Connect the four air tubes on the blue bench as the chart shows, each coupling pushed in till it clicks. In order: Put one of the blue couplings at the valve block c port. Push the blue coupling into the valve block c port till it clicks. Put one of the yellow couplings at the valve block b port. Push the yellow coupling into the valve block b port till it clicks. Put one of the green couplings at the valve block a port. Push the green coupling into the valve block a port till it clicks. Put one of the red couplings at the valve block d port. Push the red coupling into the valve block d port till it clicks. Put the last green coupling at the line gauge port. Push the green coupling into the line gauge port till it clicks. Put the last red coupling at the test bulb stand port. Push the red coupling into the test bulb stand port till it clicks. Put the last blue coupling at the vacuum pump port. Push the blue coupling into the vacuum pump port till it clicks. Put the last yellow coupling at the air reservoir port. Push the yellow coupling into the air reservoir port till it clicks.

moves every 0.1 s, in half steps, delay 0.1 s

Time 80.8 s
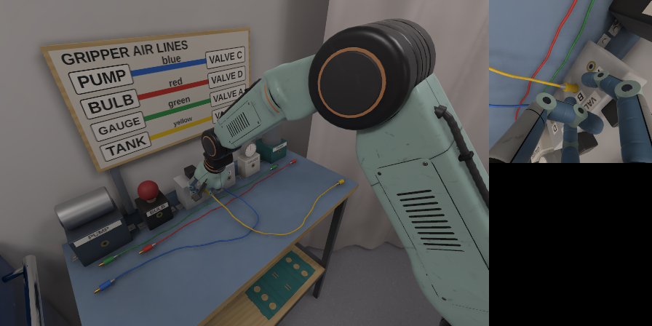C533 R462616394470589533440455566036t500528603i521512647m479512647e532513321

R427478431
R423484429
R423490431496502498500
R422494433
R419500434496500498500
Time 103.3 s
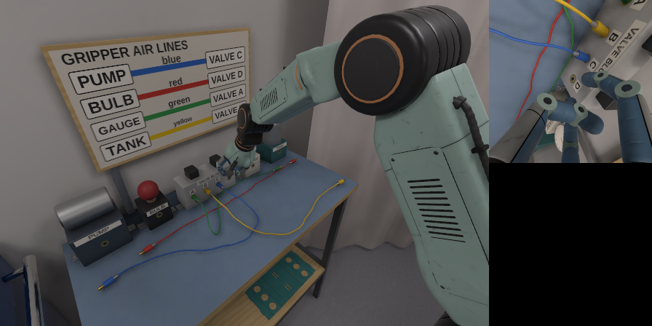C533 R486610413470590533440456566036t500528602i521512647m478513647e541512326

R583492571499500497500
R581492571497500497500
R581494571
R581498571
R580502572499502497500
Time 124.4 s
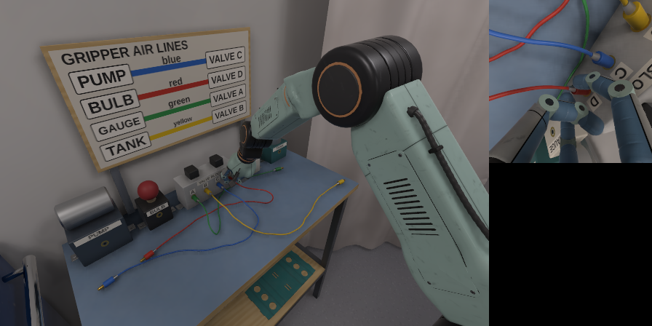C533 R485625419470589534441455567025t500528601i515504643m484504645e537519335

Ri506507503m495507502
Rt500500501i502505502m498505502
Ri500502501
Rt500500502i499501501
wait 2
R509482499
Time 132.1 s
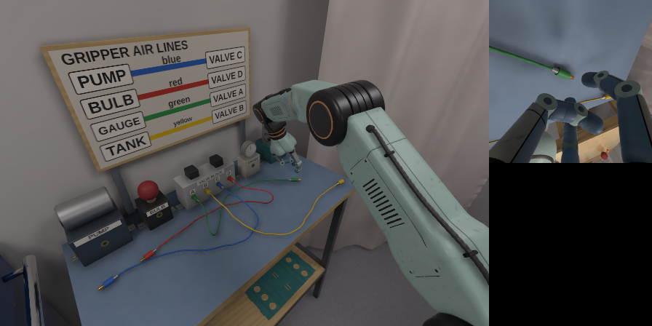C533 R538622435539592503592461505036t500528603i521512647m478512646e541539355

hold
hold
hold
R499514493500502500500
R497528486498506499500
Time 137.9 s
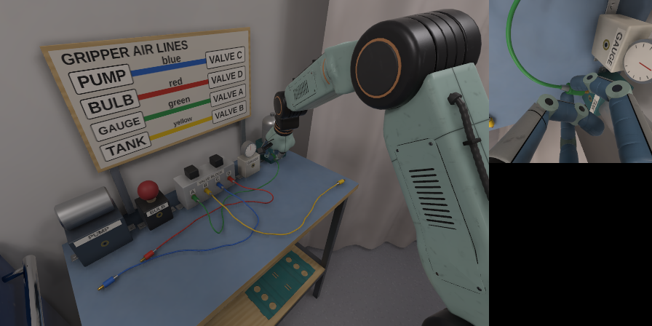C533 R521609432490592538476461589019t500528601i512502642m488502642e548513333

R486496503499462502500
R483496504500462500500
R481496505500464500500
R480496507500468500500
R478500510500474500500
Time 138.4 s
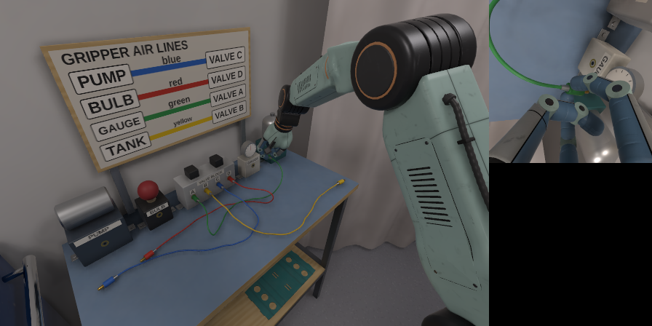C533 R516608432478592532447461575019t500528601i512502642m488502642e549514335

R477504514499482502500
R476506516501490503500
R485504511
hold
R500500500500500500500
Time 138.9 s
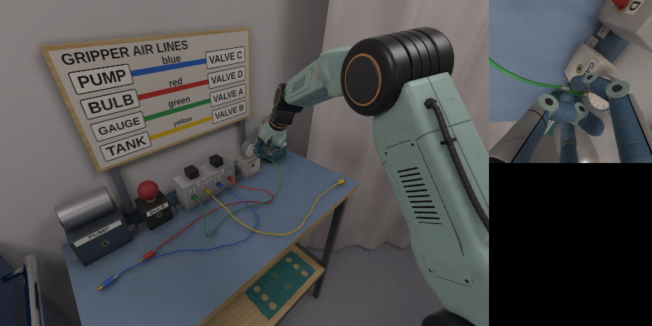C533 R511609435473592529439460569019t500528601i512502642m488502642e548518339

hold
R500504500
R501526498
R502550496
R502564496500502500500
R501564498
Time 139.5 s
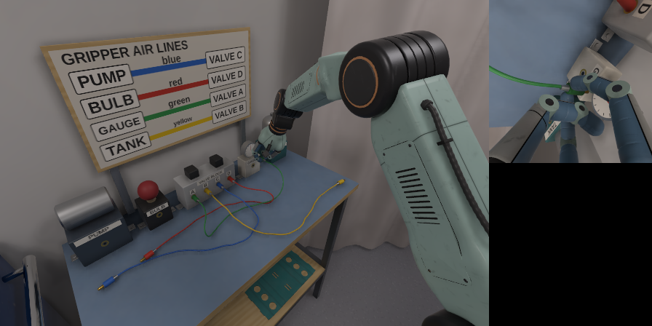C533 R511614435473592529439460569019t500528601i512502642m488502642e548519341

R494550504
R489530511
R488514512
R488504512
R489500511
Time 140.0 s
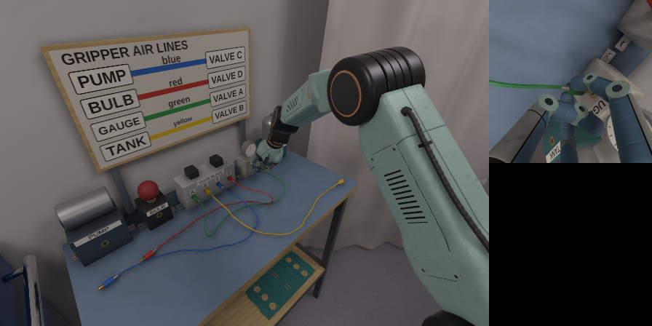C533 R509625437474592530439460569019t500528601i512502642m488502642e546525346

R490500513502500501500
R490500513
R489500511
R486500512
R486502512
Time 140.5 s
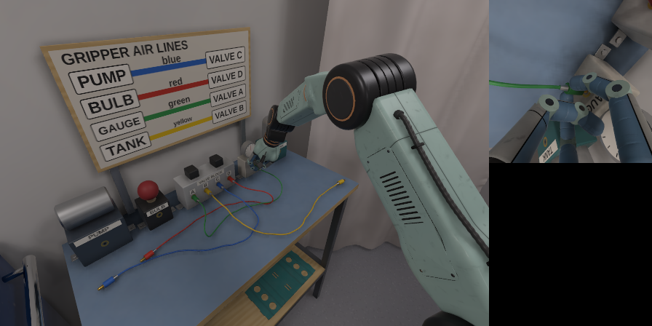C533 R507625440473592530439460569019t500528601i512500642m488500641e545527347

R489500511
R496500505
R501500498
R504502495
R504502495
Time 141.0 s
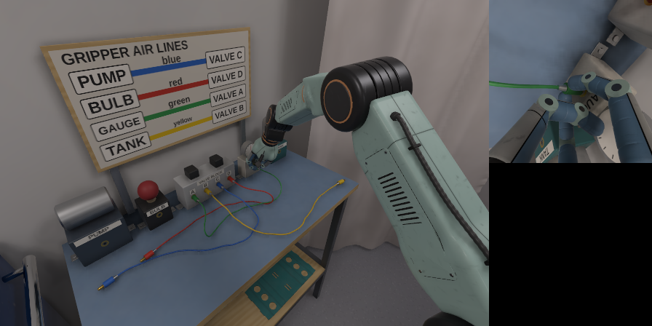C533 R506625441473592530440460569019t500528601i512499641m488499641e544528348

R502500496
hold
hold
Ri501503498m500503498
Ri508505499m492505499
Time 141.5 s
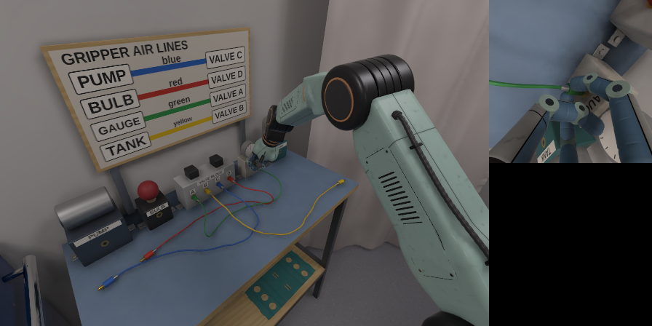C533 R506625440473592530440460569019t500528601i512501642m488501641e544527348

hold
Ri508505498m492505498
Ri506505502m494506502
Rt500500501i501504504m499504504
Ri496501503m505501503
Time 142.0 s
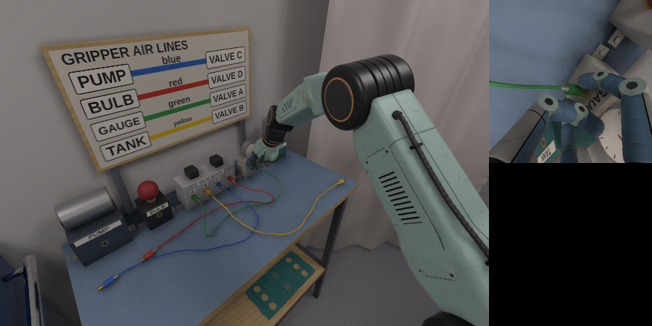C533 R506625440473592530440460569034t500528601i521508641m479509640e544527348

Rt500500502i496500503m505499503
Rt500500501i498500503m502500503
Ri500501503m500501503
hold
hold
R507502494502500501500
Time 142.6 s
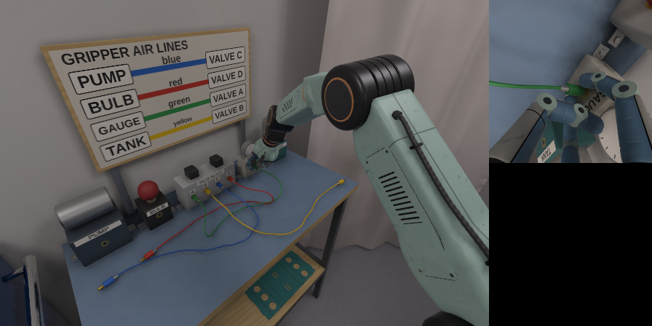C533 R506625440473592530440460569032t500529602i519510647m482510646e544527348

R514502488505500504500
R517502485507498505500
R517502485505498504500
R510502491503500503500
hold
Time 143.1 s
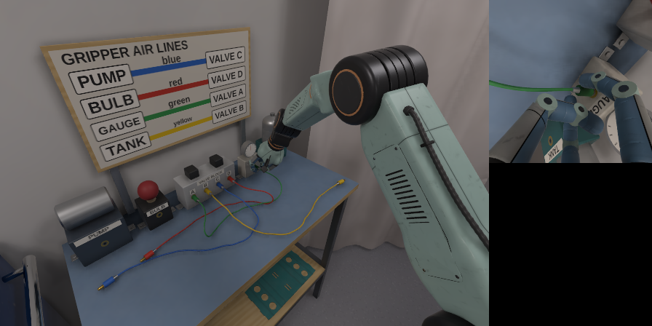C533 R510626437470589534440455567032t500529602i519510647m482510646e546524345

hold
hold
Ri491496500m508495501
Ri489494498m511494499
Ri488493497m512493497
Ri489494496m511494496
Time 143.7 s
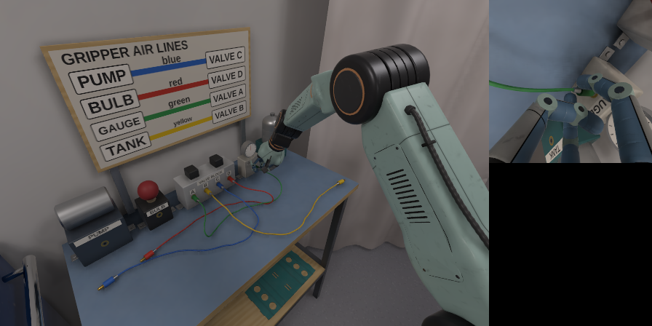C533 R510626437470589534441455567023t500528602i513508647m487507647e546523345

Ri488494495m512493494
Ri486493494m515493492
Ri487495494
Rt500500499
Rt500500498m514496493
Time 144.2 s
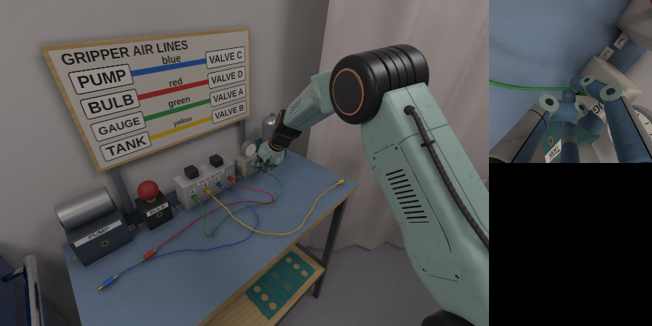C533 R510626437470589534441455567015t500528602i509502646m491503646e546523345

hold
hold
R494496504
R489494511
R486496514
R486498514
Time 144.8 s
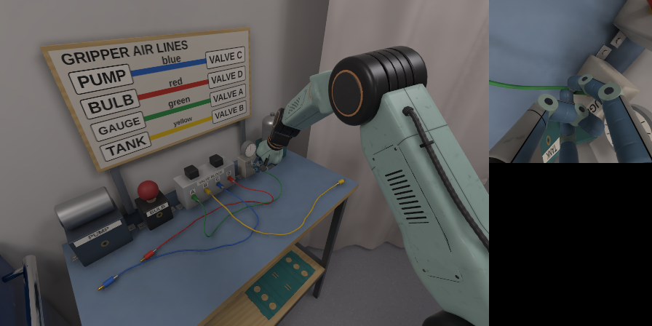C533 R508625438470589534441455567015t500528600i509498645m491498645e546524345

R485498515
R483498519
R483500521
R483498521i488508498m513508497
R483498519i487509498m513508497
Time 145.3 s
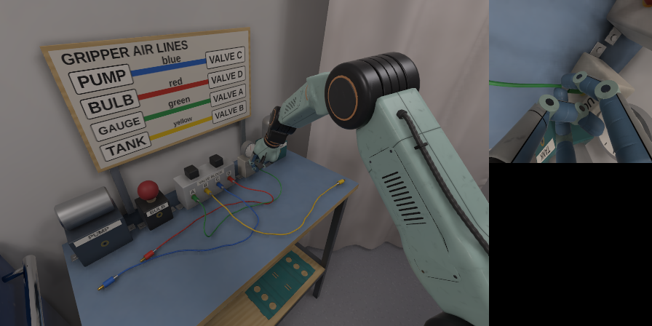C533 R506625441470589533441455567020t500528600i509491643m491491642e545526347

R485498515
R484498517t500500501
R486500518i487510498m514510497
R487502516
R487504516
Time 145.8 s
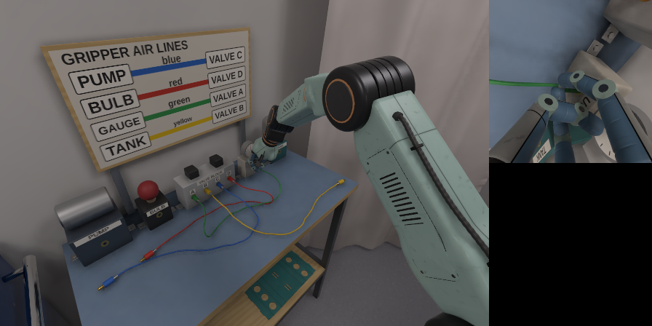C533 R505625442470590533441456567025t500529601i509486641m491487641e544528348

R486502514
R486502512
R495502502
R505502493
R511502489
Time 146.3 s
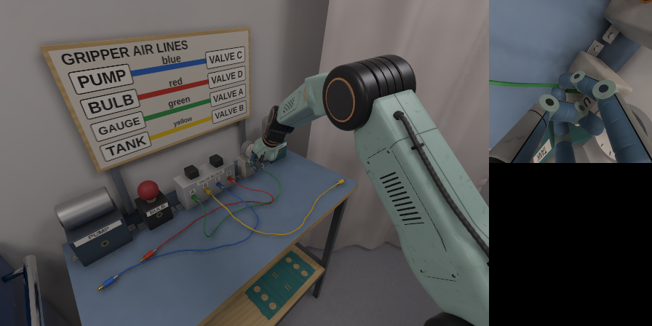C533 R505625441470589533441455567022t500528601i508489642m491489642e544527348

R512502486
R508502490
Ri487500494m515500493
Rt500500501i487498493m515497492
hold
Ri505504500m496504500
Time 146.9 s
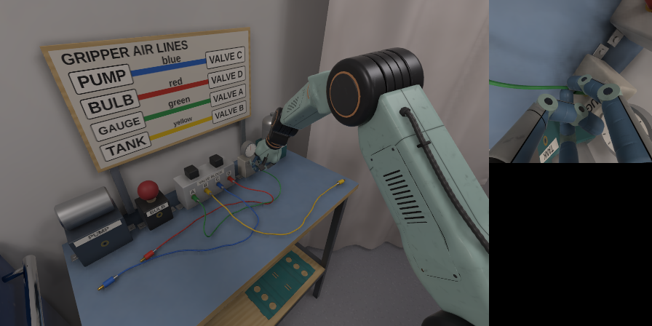C533 R507625439470589534441455567015t500529602i509499646m491499646e546525346

Ri508505500m492505500
Rt500500499i508505500m492505500
Rt500499498i508505499m492505499
Ri509508500m491508500
Ri506507501m494507501
